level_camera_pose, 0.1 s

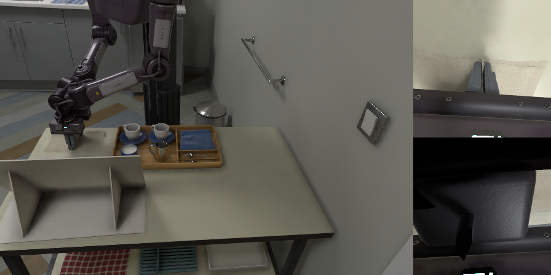R -486 744 1024, 0 100 -1, -100 0 -8, 3. L -480 744 928, 0 100 0, -100 0 -9, 3. Base. Camera 758, 4 58 81, 100 -7 0
R378686506500600499400500492003 L380686482500600500400500491003 B500500500

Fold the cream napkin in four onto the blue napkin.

R378686506500600500400500492003 L380686482500600500400500492004
